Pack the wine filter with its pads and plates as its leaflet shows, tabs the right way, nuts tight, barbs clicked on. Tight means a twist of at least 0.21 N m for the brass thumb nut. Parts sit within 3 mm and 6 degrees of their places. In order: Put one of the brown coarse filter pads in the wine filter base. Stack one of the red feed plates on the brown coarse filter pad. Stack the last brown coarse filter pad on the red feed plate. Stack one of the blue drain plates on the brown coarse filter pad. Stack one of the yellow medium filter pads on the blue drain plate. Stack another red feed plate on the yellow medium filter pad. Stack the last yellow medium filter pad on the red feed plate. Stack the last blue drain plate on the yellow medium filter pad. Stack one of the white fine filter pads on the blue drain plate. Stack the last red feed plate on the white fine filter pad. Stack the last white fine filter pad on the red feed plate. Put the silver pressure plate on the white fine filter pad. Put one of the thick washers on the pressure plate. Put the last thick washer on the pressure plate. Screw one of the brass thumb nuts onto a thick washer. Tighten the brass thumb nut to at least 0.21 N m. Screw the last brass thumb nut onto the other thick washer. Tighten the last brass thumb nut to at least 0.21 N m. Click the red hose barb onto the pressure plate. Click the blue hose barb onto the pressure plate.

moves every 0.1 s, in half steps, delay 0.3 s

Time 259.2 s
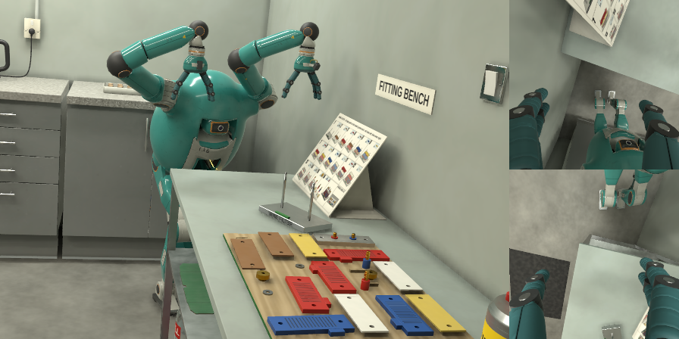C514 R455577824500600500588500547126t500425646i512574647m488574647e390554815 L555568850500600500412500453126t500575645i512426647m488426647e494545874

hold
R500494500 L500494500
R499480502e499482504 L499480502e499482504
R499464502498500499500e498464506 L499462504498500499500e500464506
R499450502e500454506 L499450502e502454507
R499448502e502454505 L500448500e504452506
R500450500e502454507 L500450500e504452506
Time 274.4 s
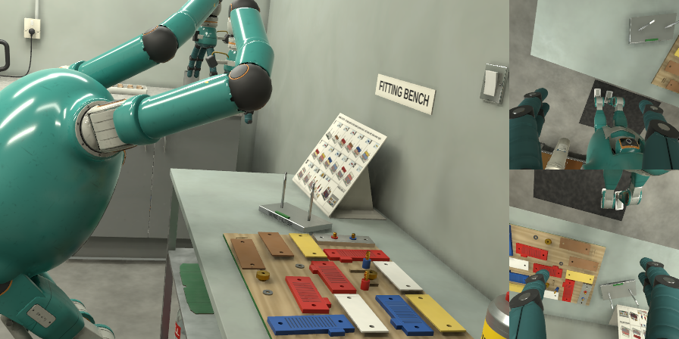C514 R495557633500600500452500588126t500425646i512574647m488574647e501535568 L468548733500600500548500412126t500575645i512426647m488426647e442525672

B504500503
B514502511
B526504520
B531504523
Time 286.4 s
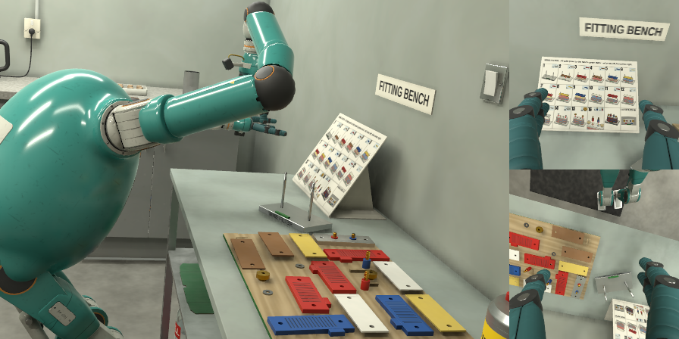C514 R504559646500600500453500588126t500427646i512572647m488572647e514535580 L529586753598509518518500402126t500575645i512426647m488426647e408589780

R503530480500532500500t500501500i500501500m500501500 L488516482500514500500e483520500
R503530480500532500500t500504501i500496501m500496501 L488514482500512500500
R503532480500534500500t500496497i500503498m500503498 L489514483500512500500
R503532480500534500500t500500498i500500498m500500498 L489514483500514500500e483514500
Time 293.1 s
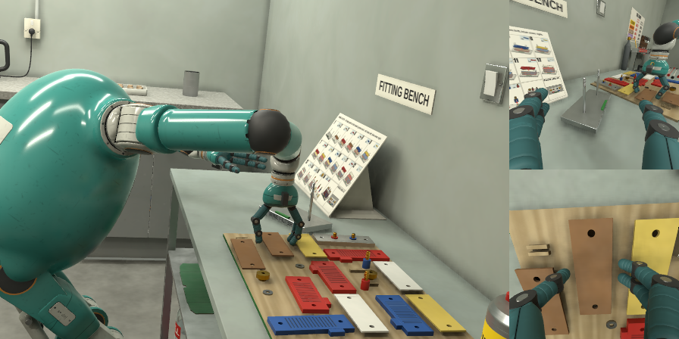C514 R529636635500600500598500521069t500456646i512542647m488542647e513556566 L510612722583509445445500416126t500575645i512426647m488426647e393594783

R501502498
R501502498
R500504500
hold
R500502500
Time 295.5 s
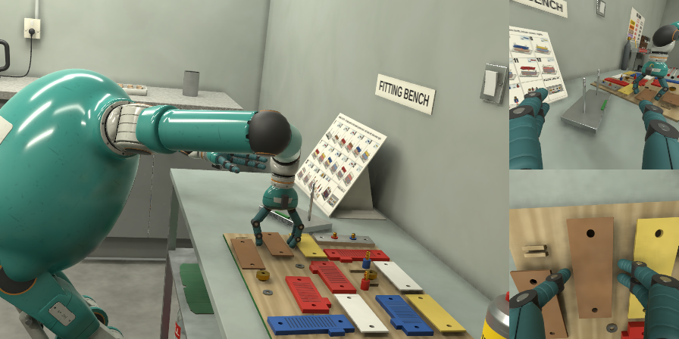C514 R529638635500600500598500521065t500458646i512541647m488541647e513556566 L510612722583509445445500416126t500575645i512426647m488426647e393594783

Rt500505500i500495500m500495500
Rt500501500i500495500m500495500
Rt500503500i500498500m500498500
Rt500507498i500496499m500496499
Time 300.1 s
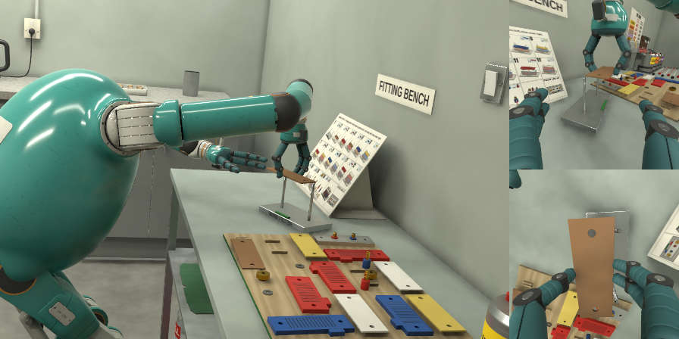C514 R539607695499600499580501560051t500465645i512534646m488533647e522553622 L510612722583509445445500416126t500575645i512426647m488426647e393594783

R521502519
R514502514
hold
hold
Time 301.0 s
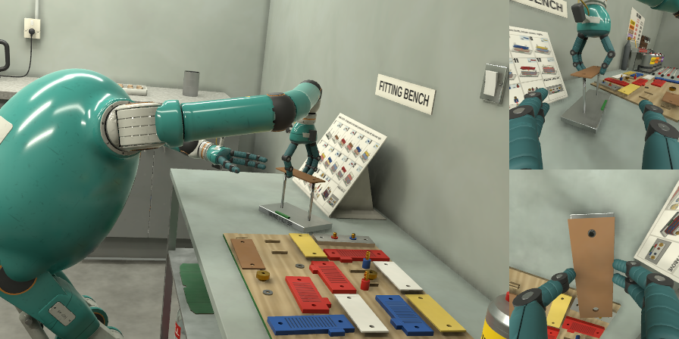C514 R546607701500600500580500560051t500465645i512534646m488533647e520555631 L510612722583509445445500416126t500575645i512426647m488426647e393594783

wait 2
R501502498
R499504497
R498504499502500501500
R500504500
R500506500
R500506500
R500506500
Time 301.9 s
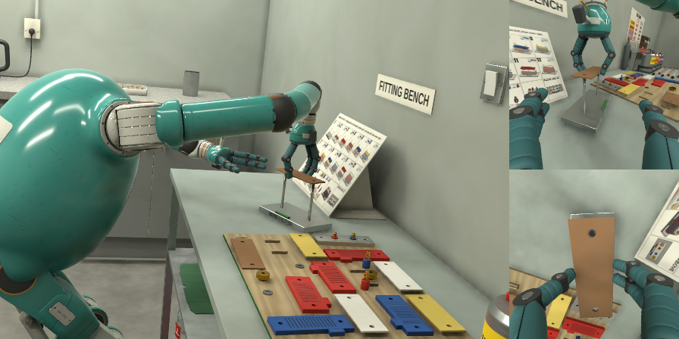C514 R546608701500600500580500560051t500465645i512534646m488533647e520555631 L510612722583509445445500416126t500575645i512426647m488426647e393594783

R500506500
R498506499
R497504501
R500504500
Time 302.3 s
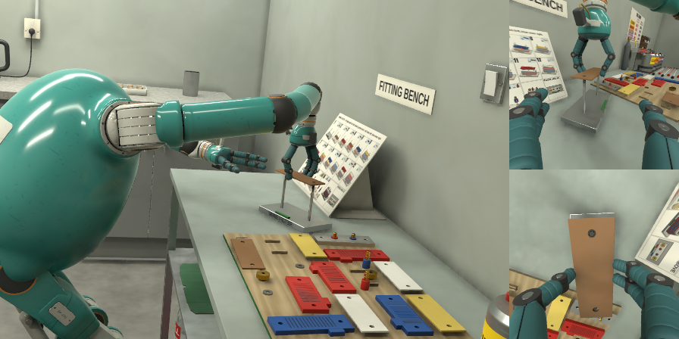C514 R546609701500600501580500560051t500465645i512534646m488533647e521556630 L510612722583509445445500416126t500575645i512426647m488426647e393594783

R502508501
R502510501
R500508500
hold
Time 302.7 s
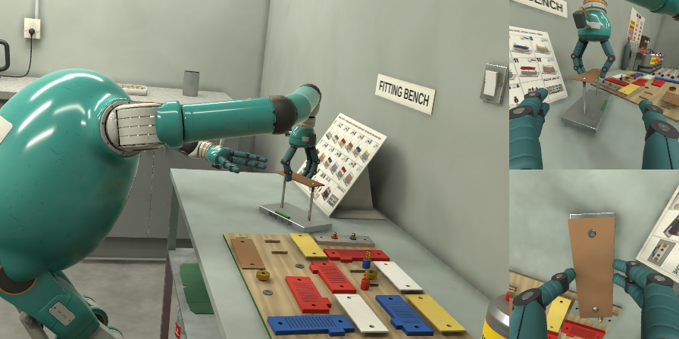C514 R545610701500600501580500560051t500465645i512534646m488533647e521556630 L510612722583509445445500416126t500575645i512426647m488426647e393594783

hold
hold
hold
hold
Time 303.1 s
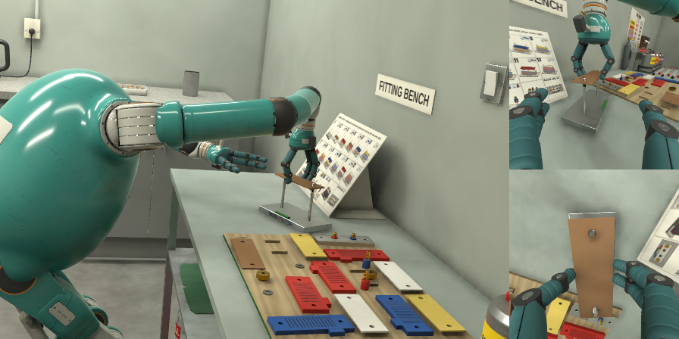C514 R546612701500600501580500560051t500465645i512534646m488533647e521557630 L510612722583509445445500416126t500575645i512426647m488426647e393594783

R500502500
R500506500498500499500
R501510498
R500512500
R500512500
R500512500
R500512500
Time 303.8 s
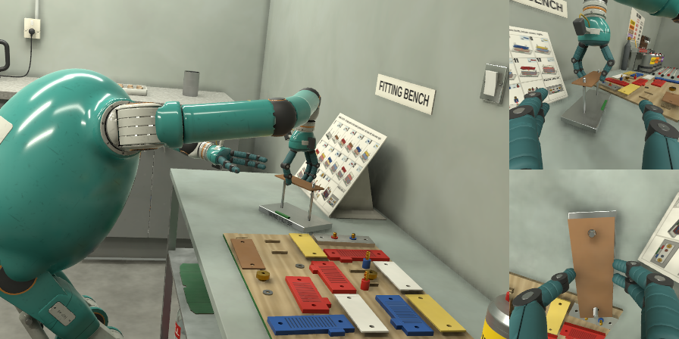C514 R546613701500600500580500560051t500465645i512534646m488533647e521558631 L510612722583509445445500416126t500575645i512426647m488426647e393594783

R500512500e500498500
R500512500
R502510501
R501510498
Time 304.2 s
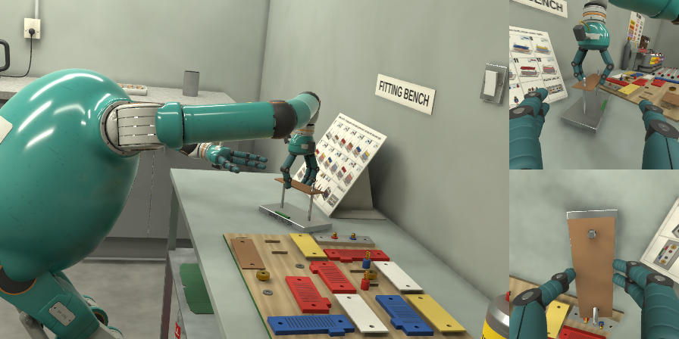C514 R546616701500600500580500560051t500465645i512534646m488533647e521559630 L510612722583509445445500416126t500575645i512426647m488426647e393594783

R501510498
R500510500
R500512500
R500512500
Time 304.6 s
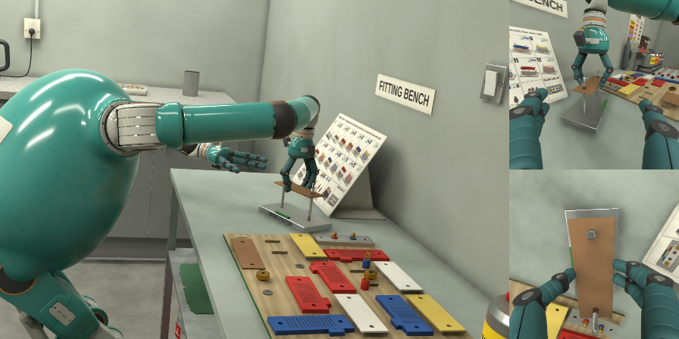C514 R546618701500600500580500560051t500465645i512534646m488533646e521559630 L510612722583509445445500416126t500575645i512426647m488426647e393594783

R500512500
R500512500
R500512500
R498510499
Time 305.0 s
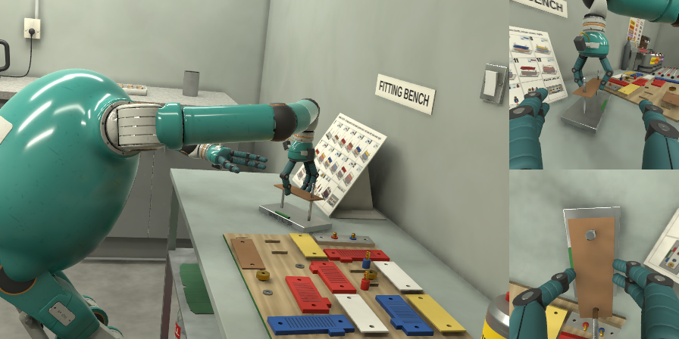C514 R546621701500600500580500560051t500465645i512534646m488533646e521560630 L510612722583509445445500416126t500575645i512426647m488426647e393594783

R498510499
R500510500
R500512500
R500512500
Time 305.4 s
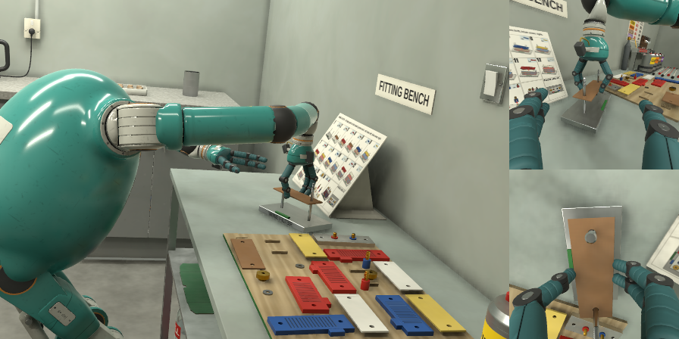C514 R546623701500600500580500560051t500465645i512534646m488533646e521562630 L510612722583509445445500416126t500575645i512426647m488426647e393594783

R500512500
R500512500
R502512501
R502512501
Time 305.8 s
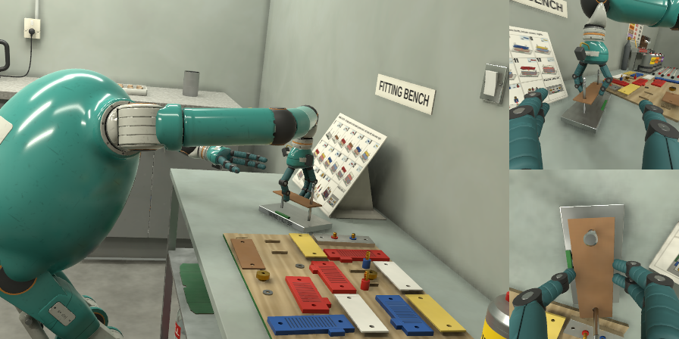C514 R546626701500600500580500560051t500465645i512534646m488533646e521563630 L510612722583509445445500416126t500575645i512426647m488426647e393594783

R500512500
R498512499
R498510499
R500508500
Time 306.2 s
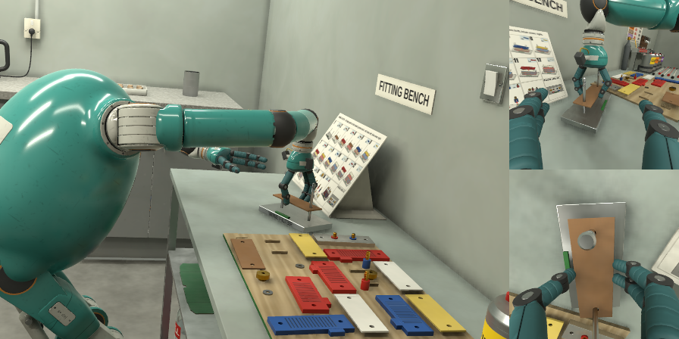C514 R546628701500600500580500560051t500465645i512534646m488533646e521565630 L510612722583509445445500416126t500575645i512426647m488426647e393594783

hold
hold
hold
hold
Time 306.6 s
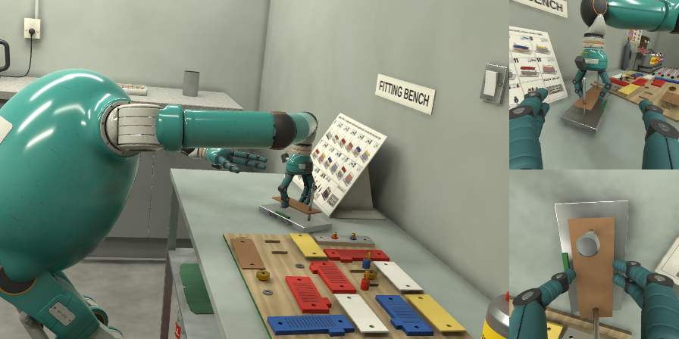C514 R546630701500600500580500560051t500465645i512534646m488533646e522566630 L510612722583509445445500416126t500575645i512426647m488426647e393594783

hold
R500502500
R500508500
R500510500
R500510500
R499508502
R499508502
R500506500
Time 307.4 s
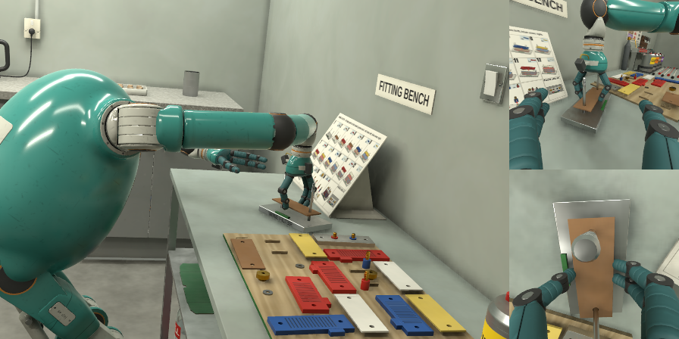C514 R546631701500600500580500560051t500465645i512534646m488533646e522567630 L510612722583509445445500416126t500575645i512426647m488426647e393594783

R500504500
R500502500
R500502500
hold
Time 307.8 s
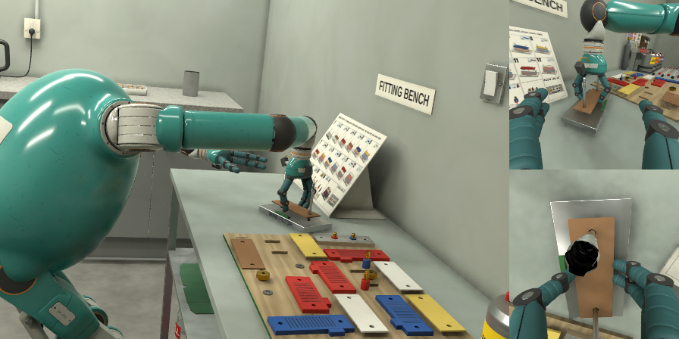C514 R546633701500600500580500560051t500465645i512534646m488533646e521567631 L510612722583509445445500416126t500575645i512426647m488426647e393594783

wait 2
Rt500507499i500495499m500495499
Rt500501500i500499500m500499500
Rt500499500i500501500m500501500
Rt500497500i500503500m500503500
Rt500497500i500504500m500504500
Rt500493500i500507500m500507500
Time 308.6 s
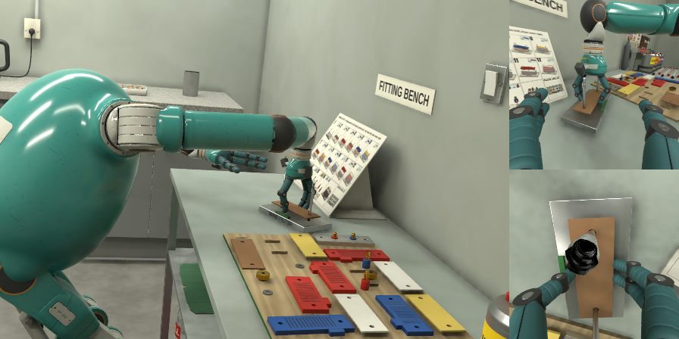C514 R546634701500600500580500560053t500464646i512534647m488534647e521568631 L510612722583509445445500416126t500575645i512426647m488426647e393594783

hold
hold
hold
hold
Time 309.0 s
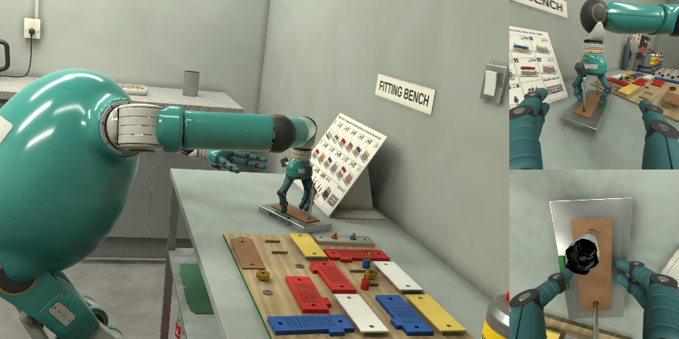C514 R546634701500600500580500560063t500459646i512540647m488539647e521568631 L510612722583509445445500416126t500575645i512426647m488426647e393594783

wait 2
R500484500
R500464500
R500444500e499466497
R498434499
R498424499
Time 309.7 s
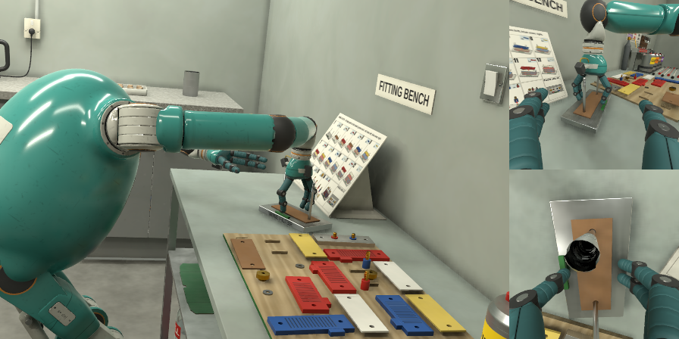C514 R546633701500600500580500560068t500456646i512542647m488542647e521567630 L510612722583509445445500416126t500575645i512426647m488426647e393594783

R500422500
R501424498
R499430491500502500500
R503452469500504500500
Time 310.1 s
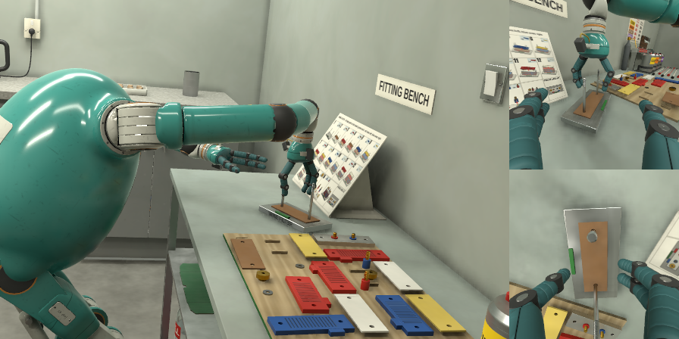C514 R545619701500600500580500560068t500456646i512542647m488542647e521560630 L510612722583508445445500416126t500575645i512426647m488426647e393594783

R508474447500506500500e511478450
R512492430500508500500
R512498423500510500500
R514502420499510502500
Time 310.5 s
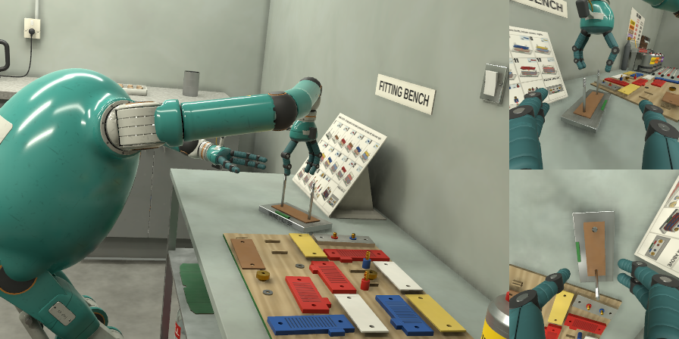C514 R546604698501600500581499559068t500456646i512542647m488542647e521553627 L510612722583508445445500416126t500575645i512426647m488426647e393594783

R512502419499510502500
R510502418499510502500
R511502421500510500500
R511504423500510500500e491492430
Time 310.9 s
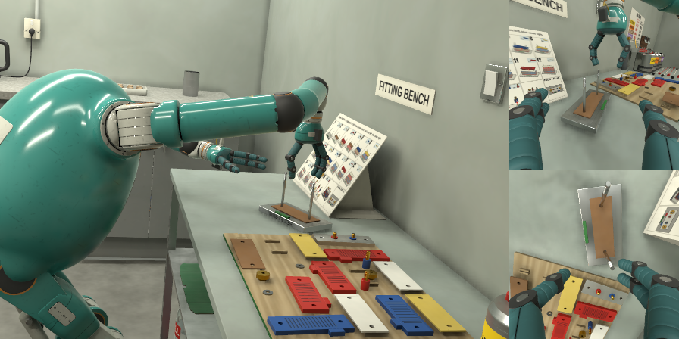C514 R548603682501600500584499554068t500456646i512542647m488542647e523552612 L510612722583509445445500416126t500575645i512426647m488426647e393594783

R511508423500508500500
R509514422499508502500
R510520424499508502500
R510524424500510500500
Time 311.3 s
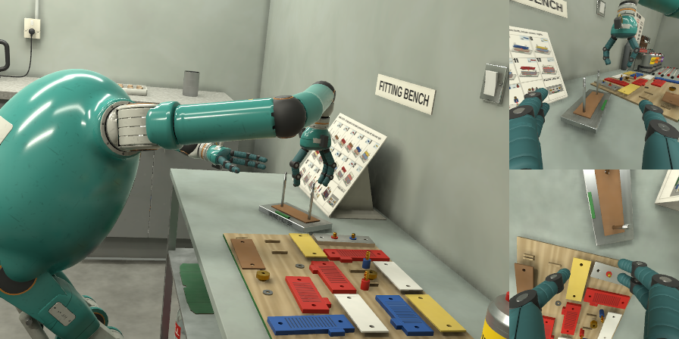C514 R551604665501600500588499547068t500456646i512542647m488542647e523551595 L510612722583509445445500416126t500575645i512426647m488426647e393594783

R510526424498510499500
R511530427498508499500
R512532430500508500500
R512530430500508500500
